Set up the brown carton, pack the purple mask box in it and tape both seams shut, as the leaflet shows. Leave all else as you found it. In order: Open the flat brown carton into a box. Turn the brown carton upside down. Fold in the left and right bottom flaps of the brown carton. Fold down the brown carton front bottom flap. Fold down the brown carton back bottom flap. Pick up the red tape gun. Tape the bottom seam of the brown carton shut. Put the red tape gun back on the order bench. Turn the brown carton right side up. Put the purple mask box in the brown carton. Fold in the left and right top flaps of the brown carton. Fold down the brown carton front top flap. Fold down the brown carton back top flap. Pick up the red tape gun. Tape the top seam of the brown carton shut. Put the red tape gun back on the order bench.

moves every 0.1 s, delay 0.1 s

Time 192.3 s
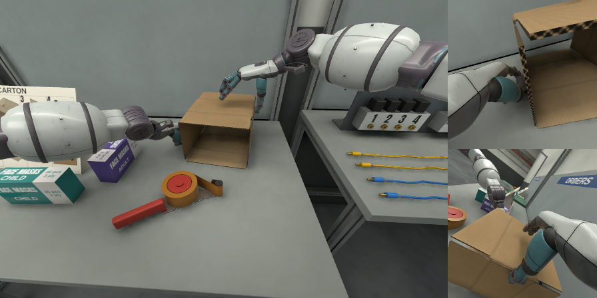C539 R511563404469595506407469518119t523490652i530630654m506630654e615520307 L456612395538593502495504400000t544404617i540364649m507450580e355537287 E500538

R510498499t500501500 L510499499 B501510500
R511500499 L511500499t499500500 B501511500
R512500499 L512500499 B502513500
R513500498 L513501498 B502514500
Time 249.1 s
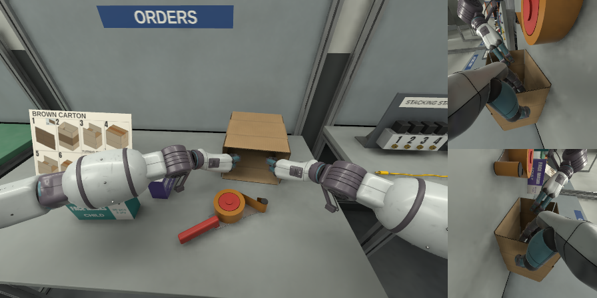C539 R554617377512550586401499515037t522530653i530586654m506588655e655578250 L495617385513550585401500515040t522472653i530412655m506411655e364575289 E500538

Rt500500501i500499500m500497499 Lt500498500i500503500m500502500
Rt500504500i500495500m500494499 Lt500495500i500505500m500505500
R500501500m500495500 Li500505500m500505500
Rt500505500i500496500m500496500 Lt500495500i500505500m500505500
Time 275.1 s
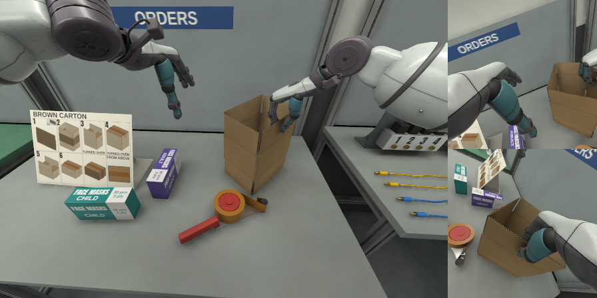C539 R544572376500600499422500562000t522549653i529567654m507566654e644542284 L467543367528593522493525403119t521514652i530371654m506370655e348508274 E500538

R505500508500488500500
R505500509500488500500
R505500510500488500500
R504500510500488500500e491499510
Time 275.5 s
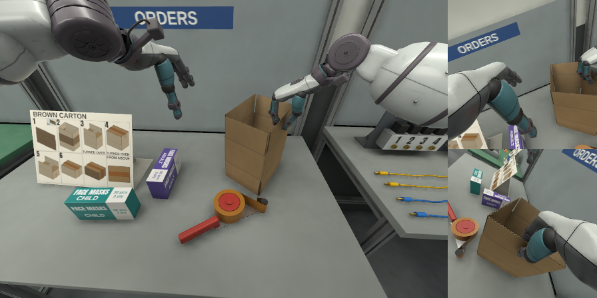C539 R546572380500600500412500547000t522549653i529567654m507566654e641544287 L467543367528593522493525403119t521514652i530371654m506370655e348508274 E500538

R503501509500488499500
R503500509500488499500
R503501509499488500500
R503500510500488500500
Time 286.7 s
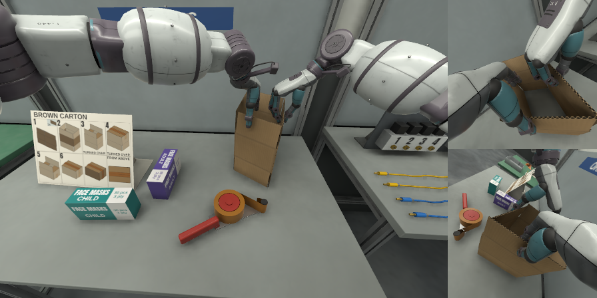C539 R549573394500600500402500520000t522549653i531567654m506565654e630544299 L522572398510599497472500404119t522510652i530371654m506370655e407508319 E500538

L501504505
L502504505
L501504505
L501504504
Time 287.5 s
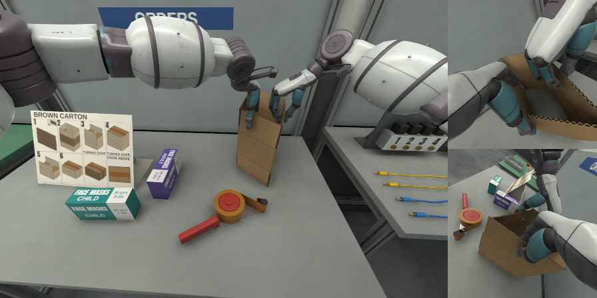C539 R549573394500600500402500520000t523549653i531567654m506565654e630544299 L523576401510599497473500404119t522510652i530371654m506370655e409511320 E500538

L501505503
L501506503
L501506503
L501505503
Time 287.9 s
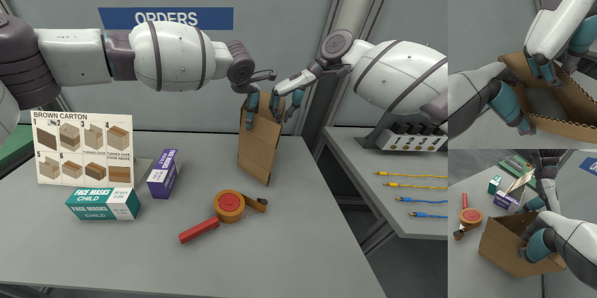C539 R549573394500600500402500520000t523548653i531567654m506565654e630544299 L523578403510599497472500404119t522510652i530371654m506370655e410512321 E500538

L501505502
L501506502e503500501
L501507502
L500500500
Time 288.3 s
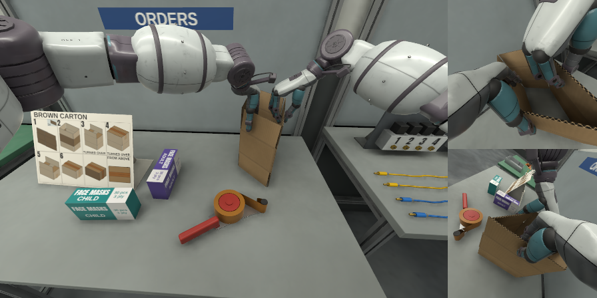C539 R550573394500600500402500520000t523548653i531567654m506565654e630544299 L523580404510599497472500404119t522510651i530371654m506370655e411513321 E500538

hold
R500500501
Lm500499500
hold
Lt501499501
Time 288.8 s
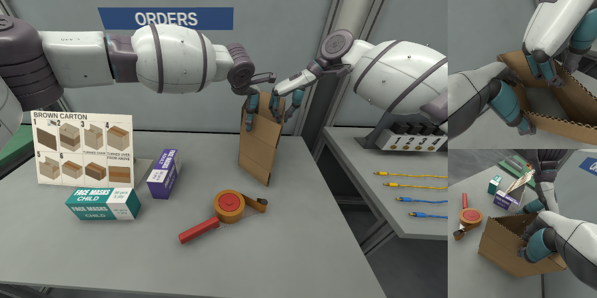C539 R550573394500600500402500520000t523548653i531567654m506565654e630544299 L523580403510599497472500404119t522510652i530371654m506369655e411513321 E500538

hold
Lt501499500
hold
hold
Lm500500499
hold
hold
hold
hold
hold
Lm500500501
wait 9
Lm500501500
hold
hold
hold
L498500491
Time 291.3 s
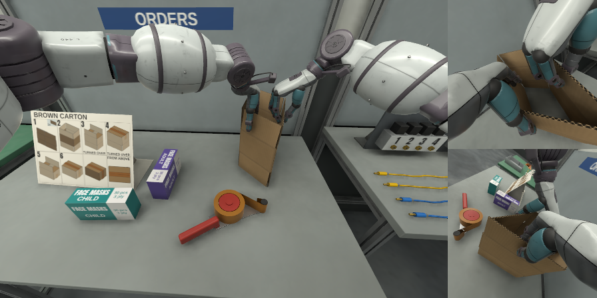C539 R550574394500600500402500520000t523548653i531567654m506565654e630544299 L523580403510599497472500404119t522509652i530371654m506370655e411513321 E500538

L495499481500499500500
L494498476
L494498475t499503501
L494499475t499504500
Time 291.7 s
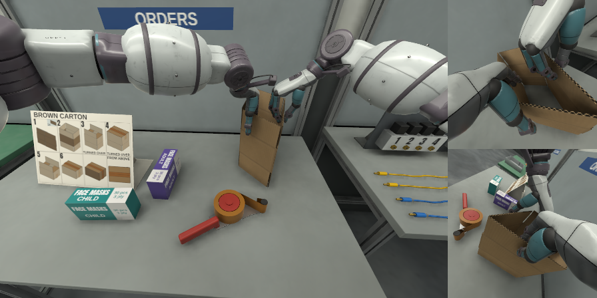C539 R549573394500600500402500520000t523549653i531567654m506565654e630544299 L521579396510599498473500404118t522509652i530371654m506370655e407512319 E500538

L494499476t499504500e486493493
L494498476
L494498475
L494498476
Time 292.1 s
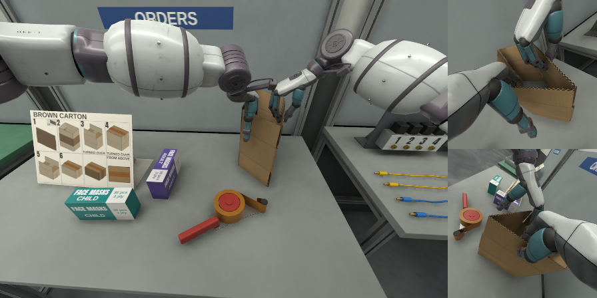C539 R549573394500600499402500520000t523549653i531567654m506565654e630544299 L519579386510599498473500404119t521514652i530371654m506370655e400509316 E500538

L495499476e490494494
L494499476m500499500
L494499476
L494500478
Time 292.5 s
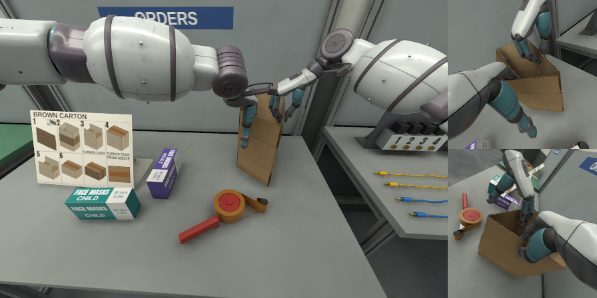C539 R549573394500600499402500520000t523549653i531567654m506565654e630544299 L516578375510599498473500404119t521514652i530371654m506370655e395507314 E500538

L494500480e492495495
L494500480
L494500481
L494502481i500499500
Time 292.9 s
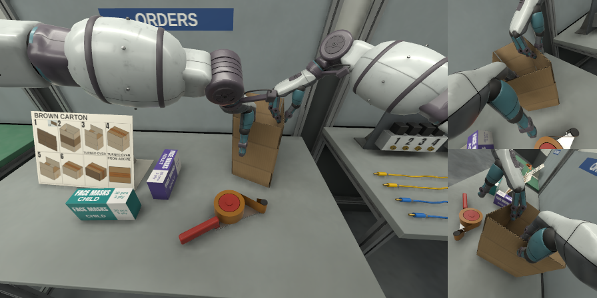C539 R549574394500600500402500520000t522549653i531567654m506566654e630544299 L514578367510599498473501404119t521514652i530370654m506369655e391507311 E500538

R500500500 L494501482
L494501481e492496494
L494501481
L494501480
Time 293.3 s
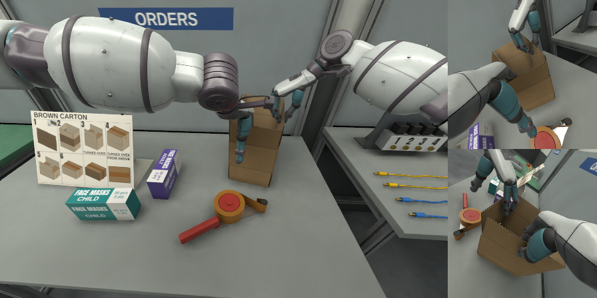C539 R549573394500600500402500520000t522549653i531567654m506566654e630544299 L511578358510599498473500404119t521514652i530371654m506369655e387506309 E500538

L494500483
L497498495
L502496508i501499500
L505495515
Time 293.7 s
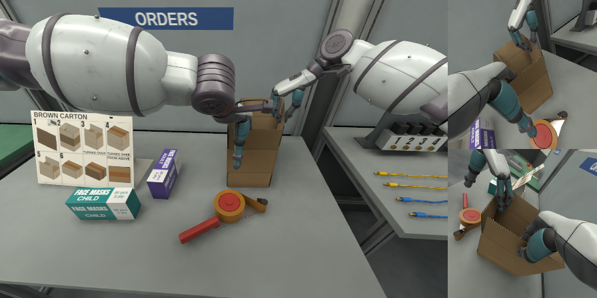C539 R549573394500600500402500520000t523549653i531567654m506566654e630544299 L510578353510599497473500404119t521514652i530371654m506369655e384505307 E500538

L505494516e507496503
L504494515i499500500
L504494514i499500500
L503497508
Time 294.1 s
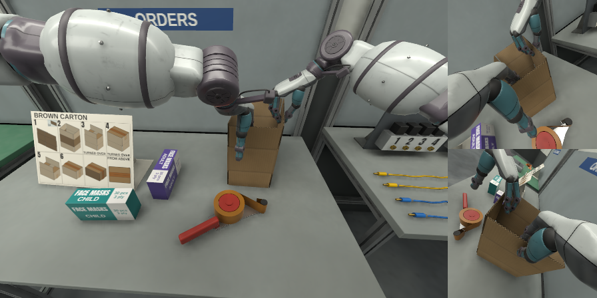C539 R550574394500600500402500520000t523549653i531567654m506566654e630545299 L512576360510599497473500404119t521514652i530370653m506369655e387505309 E500538

L501498503
hold
hold
R499500497
R498500494
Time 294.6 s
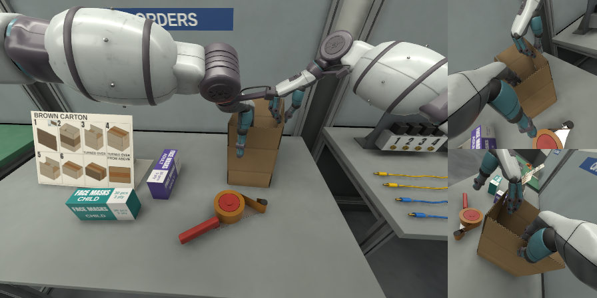C539 R550574394500600500402500520000t523549653i531567654m506566654e630545299 L512575362510599497473500404119t521513652i530370653m506369655e388505309 E500538

R498500493
R498500493
R498500493
R498501493
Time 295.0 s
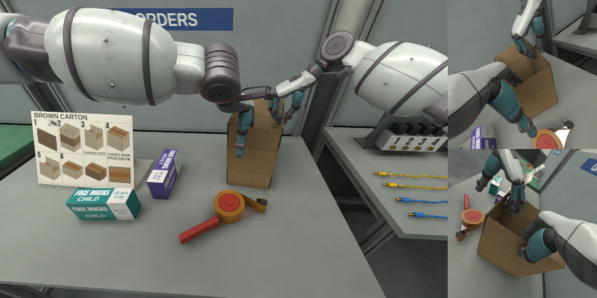C539 R549574392500600500402500520000t523549653i531567654m506566654e631545297 L512575362510599497473500404119t521513652i530370653m506369655e388505309 E500538

R498501493
R498500493
R498500493t502528488i498483492m500490495
R498500493
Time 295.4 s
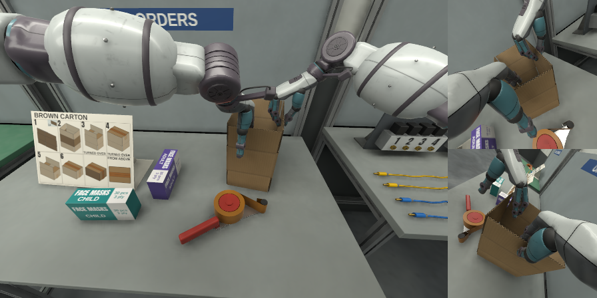C539 R548574389500600500402500520000t523549653i531567654m506566654e633545296 L512575362510599497473500404119t521513652i530370653m506369655e388505309 E500538

hold
hold
hold
Rt501514495i499491497m501495498 L500490500t500497501i500504501m500504500
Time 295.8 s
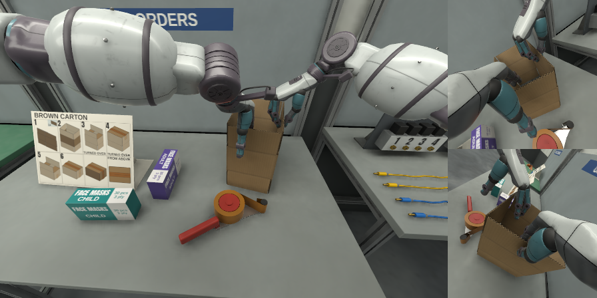C539 R547574387500600500402500520000t522549653i531567654m505566654e634546295 L512575362510599497473500404119t521513652i530370653m506369655e388505309 E500538

Rt500501500i500499500m500499500 L501479500t500494501i500507501m500507500e501488496
Rt500499500i500501500m500501500 L501473500t500491501i500509501m500510500
L500475500m500511500
Rt500500499i500501499m500501499 L500474501t500495500i500505500m500505500
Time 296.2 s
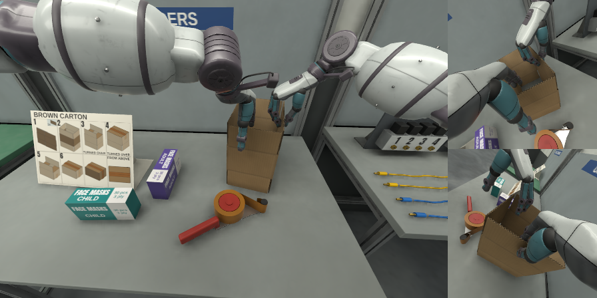C539 R547573387500600500402500520000t522547653i531567654m505566655e634545295 L512569362510599497473500404113t522509653i530376655m506375655e388501308 E500538

R500499500i500501500m500501500 L500476500t500495500i500504500m500505500e502486495
R500490500t500496500i500505500m500506500 L502483498t500495500i500504500m500505500
R500479500t500491500i500510500m500510500e499489502 L503490496500500501500t500495500i500504500
R500474500t499487500i499512500m500512500 L502496495t500495500i500504500m500505500
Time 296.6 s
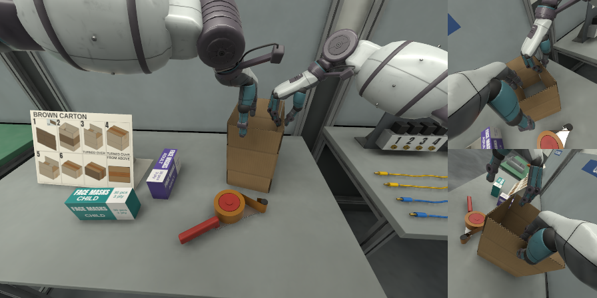C539 R548572386500600499402500520004t522545653i531570654m505569655e634545295 L513558361510599497473500404096t522500653i530383655m506384655e388496306 E500538

R500474500t499489500i499512500m500512500 L502498495t500495500i500504500m500505500
R500475500i499506500 L502499495t500495500i500504500m500505500
R499476502t500504500i499499500m501497500 L503500495500500501500t500495500i500504500m500505500
R498486510500501500500t500507500m501495500 L503500495t500495500i500504500m500505500
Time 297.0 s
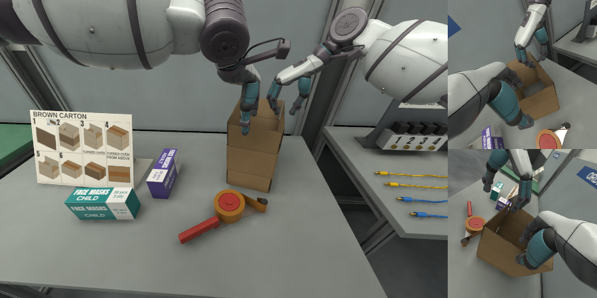C539 R548560386500600500402500520030t521532653i530583654m505583654e633539296 L513556359509600497473500404085t522495653i529388655m506391655e389494306 E500538

R496494519t500506500m500495500e486493513 L504500495501499501500t500496500i500504500m500505500
R495500525500501500500t500504500i500497500m500495500 L503500495t500496500i500504500m500505500
R494500526500501500500t500503500i500497500m500495500 L503500495t500496500i500504500m500505500
R494501525t500503500i500497500m500495500 L502500495t500496500i500504500m500505500
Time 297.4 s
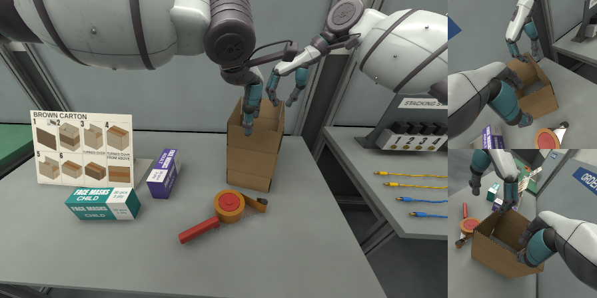C539 R546557393499600499402500521019t521539653i530580654m506577655e627537301 L515556357508600498474500403074t522490653i529393655m506397655e390493306 E500538

R494499525t500503501i500497501m500495500 L503499495500500501500t500496500i500505500m500505500
R494499524501501500500t500503500i500497500m500495500e481493514 L503499494t500496500i500505500m500505500
R495500524501502500500t500504500i500496500m500495500 L503500494t500496500i500505500m500505500
R495500524t500505500i500494500m500495500 L502500495t500496500i500505500m500505500
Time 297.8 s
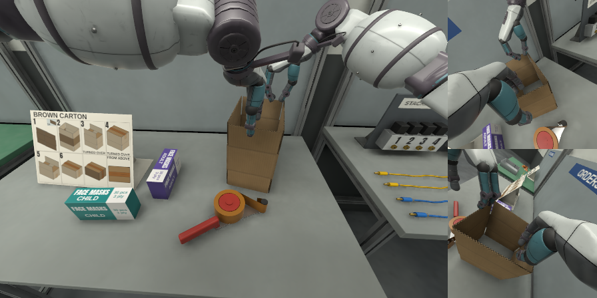C539 R544557403499600499402499522012t521542653i530577655m506572655e619536308 L516556355507600498474500403065t522485653i529398655m506402655e392492306 E500538

R495501524500501499500m500495500 L502501496t500496500i501505500m500505500
R494499525t500505500i500495500 Lt500496500i501505500m500505500
R494499525501501499500t500505500i500494500 Lt500496500i500505500m500505500
R495500525501502500500i500494500 Lt500496500i500505500m500505500
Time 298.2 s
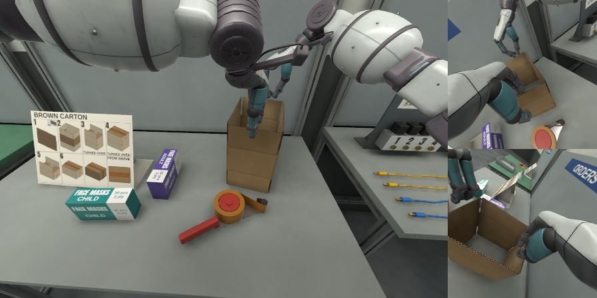C539 R541557414499600499403500524000t522547654i530570655m506565655e609534314 L517557353507600498474500403053t522480653i530405655m506409655e392492307 E500538

R495499524t500504499i500497499m500499499 Lt500496500i500505500m500505500
R495499525t501509497i500494498m500497499 Lt500496500i500505500m500505500
R494499523501501499500t501515495i500491496m500496498 Lt500496500i500505500m500505500
R496500515t503527488i499482492m501492496 Lt500496500i500505500m500505500
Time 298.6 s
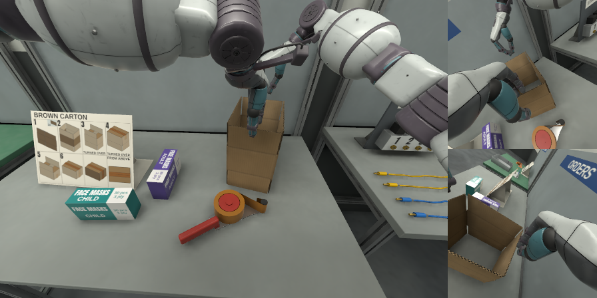C539 R539557425499600499403499525000t522551653i530566655m506563654e596532320 L517557353507600498474500403042t522476653i530411655m506415655e392492307 E500538

Rt503523490i499484493m501494496 Lt500495500i500506500m500505500
Lt500495500i500506500m500505500
Rt504525489i499482492m500494497 Lt499495500i500506500m500505500
Rm500493497 Lt499495500i500506500m500506500
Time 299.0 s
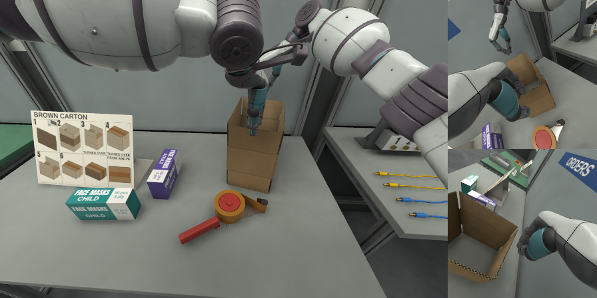C539 R538557429500600499403500526000t521554652i530566654m507562653e591530322 L517557353507600498474500403032t522471653i530417655m506421655e392492307 E500538

Lt500495500i500506500m499506500
Rt504523490i500483493m500494497 Lt500495500i500506500m499506500
Rt504521491i501484493m500495497 Lt500495500i500506500m500506500
Ri501485493 Lt500495500i500506500m500506500
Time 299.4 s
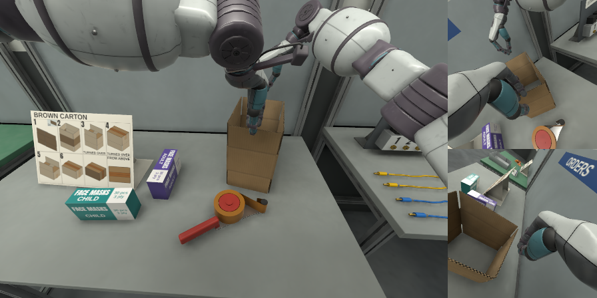C539 R538557429500600499403500526000t520554652i528566654m506561653e591530322 L517557353507600498474500403019t521465653i530425655m506428655e392492307 E500538

Rt503520492i500485494m501496498 Lt500495500i500506500m500505500
Rt503522490i498485493m501495497 Lt500495500i500506500
Rt503523490i498484493 Lt500494500i500505500
Rt503522491i498484493m501495497 Lt500494500
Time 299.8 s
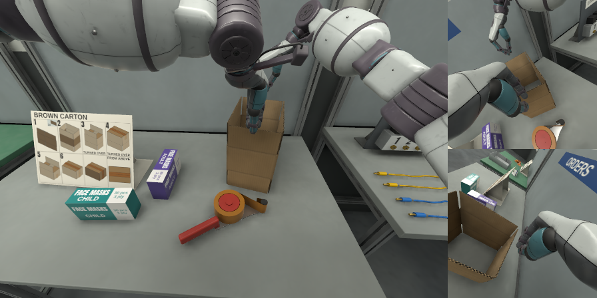C539 R538557429500600500403500526000t521555652i531566654m506561653e591530322 L517557353507600498474500403006t522459653i530432655m506434655e392492307 E500538

Rt504523489i499483492 Lt500494500
Rt504523490i498483493 Lt500494500
Lt500498499i500501499m500501499
Rt504525489i498482492m500494497 Lt501490497i500507497m501504498
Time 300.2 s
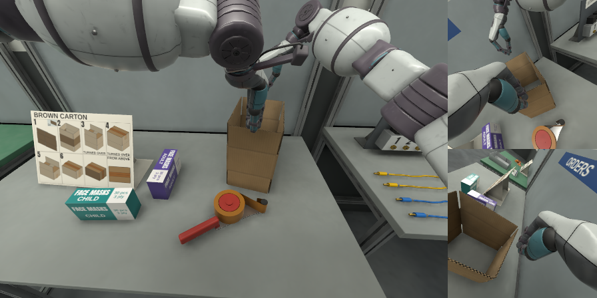C539 R538557429500600500403500526000t521555652i531566654m506561653e591530322 L517557353507600498474500403000t522452654i530435655m506435655e392492307 E500538

R500506500t504522490i500482492e503500499 L500506500t502482493i499512495m501506497
R500514499t504521491i500483493m500495497 L499514500t503472488i499519491m501509495
R501519499t503519492i498485494m501496498 L499519500
R501520500m501496498 L499520501m500506497e501506503
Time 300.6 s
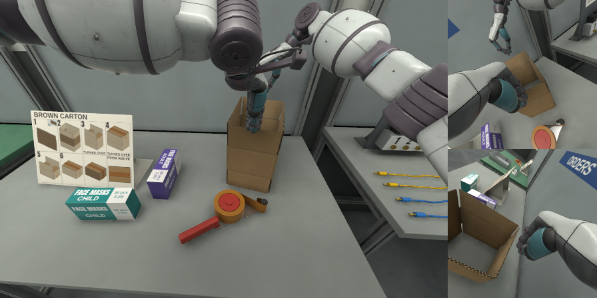C539 R538559428500600500403500526000t521556652i531566655m505561653e592531322 L517559353507600498474500403000t521448652i528436654m506439653e392494307 E500538

R501521500 L499521501500500501500
R501519500t503518493 L499520500
R500514496i499485494 L500514503
R498506492t503517493i500486494 L501506508
